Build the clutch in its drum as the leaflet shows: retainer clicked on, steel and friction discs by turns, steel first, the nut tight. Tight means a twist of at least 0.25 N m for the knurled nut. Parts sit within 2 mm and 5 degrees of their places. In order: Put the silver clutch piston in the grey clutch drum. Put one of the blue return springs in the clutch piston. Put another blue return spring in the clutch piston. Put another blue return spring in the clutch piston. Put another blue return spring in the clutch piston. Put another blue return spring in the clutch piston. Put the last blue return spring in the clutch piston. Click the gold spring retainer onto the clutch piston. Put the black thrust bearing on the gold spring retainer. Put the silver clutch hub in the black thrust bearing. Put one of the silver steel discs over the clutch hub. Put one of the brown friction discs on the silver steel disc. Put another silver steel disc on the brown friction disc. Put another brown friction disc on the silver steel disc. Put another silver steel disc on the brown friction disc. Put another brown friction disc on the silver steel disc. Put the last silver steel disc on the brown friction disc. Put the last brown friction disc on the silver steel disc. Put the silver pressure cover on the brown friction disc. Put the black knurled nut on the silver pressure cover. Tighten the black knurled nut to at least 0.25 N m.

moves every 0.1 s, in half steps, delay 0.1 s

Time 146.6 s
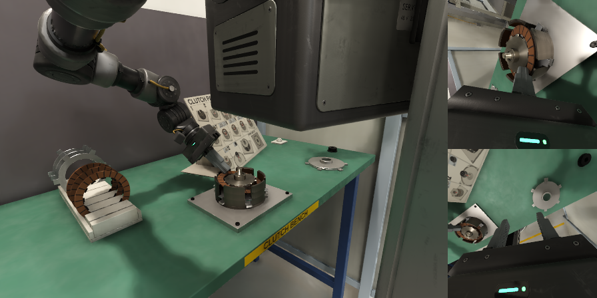C517 R563523447500600500590500543057e620433449 L499563400568567469439574528000e420485374

L483474514
L481478515
L486486511
hold
hold
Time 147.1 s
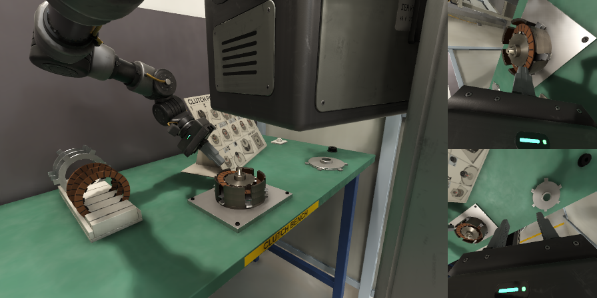C517 R563524448500600500590500543057e620433449 L495558403568567469439574528000e419482374

hold
L500500500
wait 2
L498502491500494500500
L497504480500488500500
L494504469500482500500
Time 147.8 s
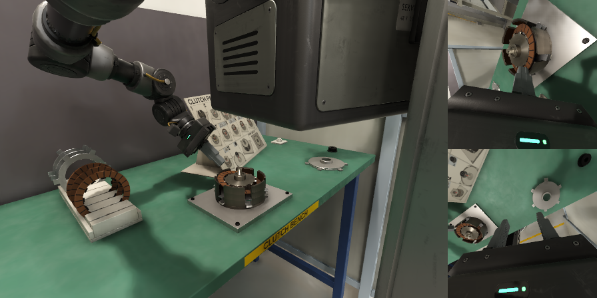C517 R563524448500600500590500543057e620433449 L495558402568567471438574526000e418482373

L494504465500480500500e456514450
L500508471500484500500
L510516480
L513518491501496498500
L509516497
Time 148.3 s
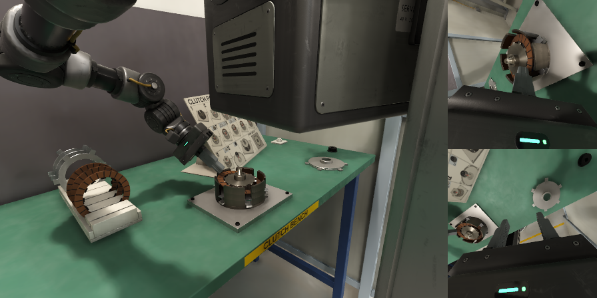C517 R563523447500600500590500543057e620433449 L495561395571567479436574519000e411486364

L502514499500500500500
L499512498
L496510499
L494504498
L493488502
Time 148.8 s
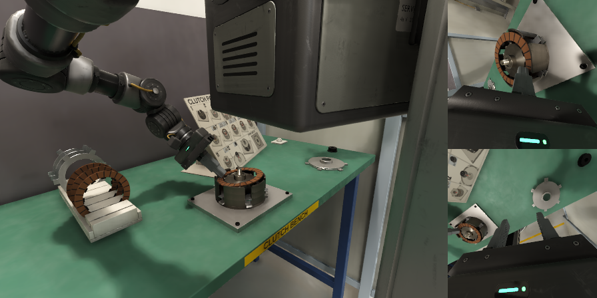C517 R563523448500600500590500543057e620433449 L496563395572567480436574519000e411488364

L491474503
L484470504
L478478504
L482488505
hold
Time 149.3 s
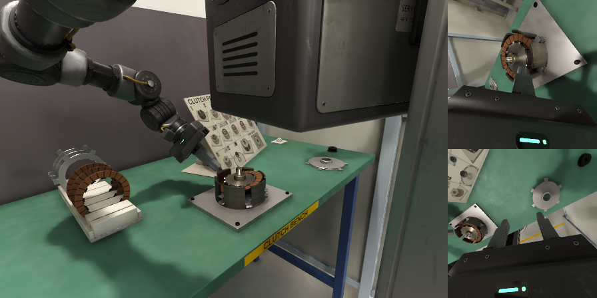C517 R563523448500600500590500543057e620433449 L492558396571567480436574519000e409485362

L500500500
hold
hold
hold
L498488499502500507500
L498478499504502514500
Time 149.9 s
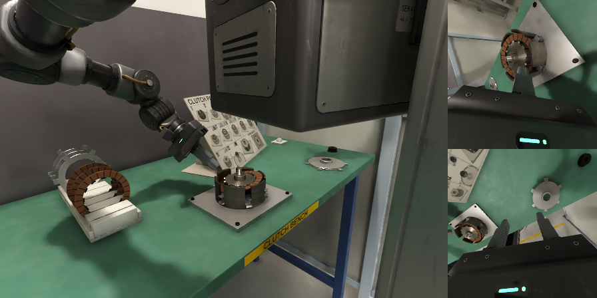C517 R563523448500600500590500543057e620433449 L492558396571567480436574518000e409485362

L506472500508504521500
L520472497510506528500
L535480494513506533500
L548492491513506535500e552460563
L557500490513508535500
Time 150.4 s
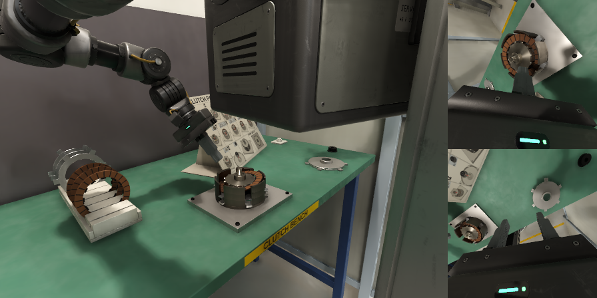C517 R563523448500600500590500543057e620433449 L495552395556581483423559526000e412476368

L557500490513508535500
L555500489513506535500
L555498489512506537500
L555498489514506537500
L553498491513506535500
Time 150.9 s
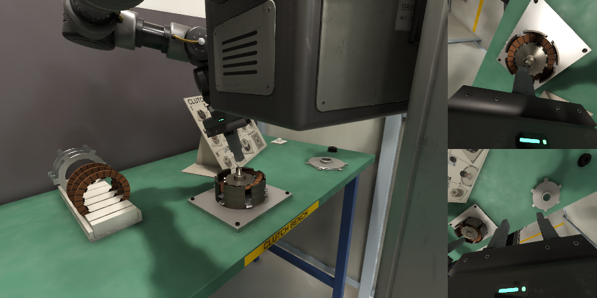C517 R563524448500600500590500543057e620433449 L509552393527596490411529536000e434467386

L543500494510506530500
L535504496510506524500
L520518495506504514500
L509532497
L499540498
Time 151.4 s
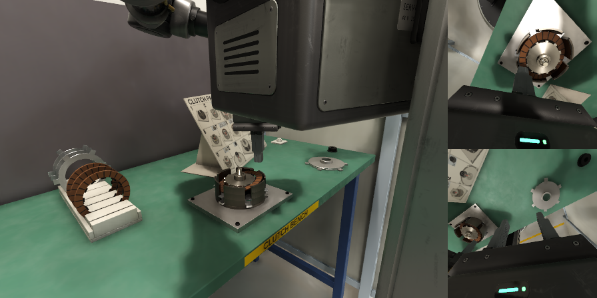C517 R563524448500600500590500543057e620433449 L519554391504600499409504542000e461462397

L496540499
L498534501e498522499
L500526500e500512500
L501518498e500510500
L501514498
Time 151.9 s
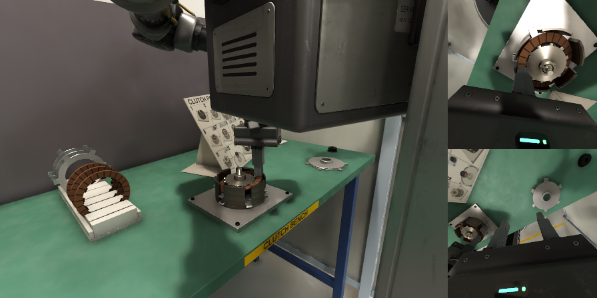C517 R563524448500600500590500543057e620433449 L519563391503600499409504542000e462469397

L502510499
L504508499
L504498499
L505486497
L507472498
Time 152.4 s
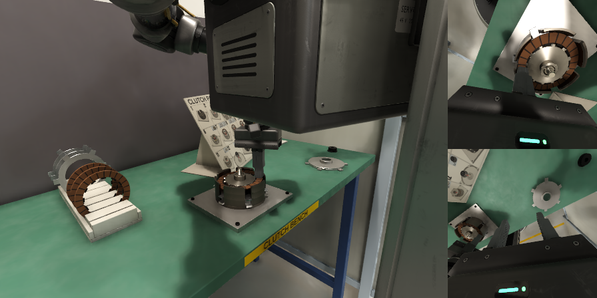C517 R563523447500600500590500543057e620433449 L519564391503600499409503542000e463469398

L504464499
L502468499
L500476500
L499486502
hold
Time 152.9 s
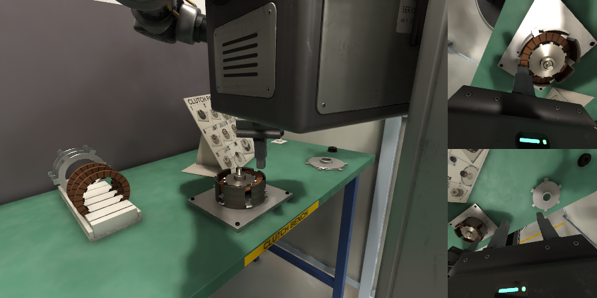C517 R563523447500600500590500543057e620433449 L521557391503600499409503542000e463464398

hold
hold
hold
L496498499500506500540
L492498500500516500540
L485498500500526500540
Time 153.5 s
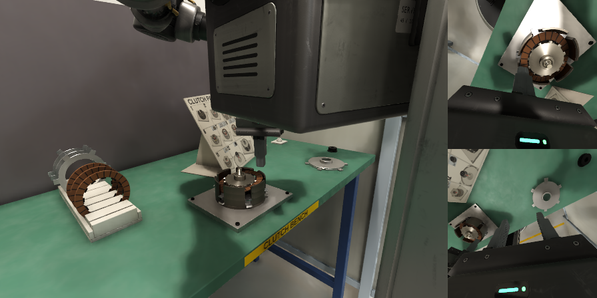C517 R563523448500600500590500543057e620433449 L520556391503600499410503543000e463463398

L481498501502534501540
L479496500501538502540
L477496500501540502540
L477496501502542501540
L479498502502542501530e485488495
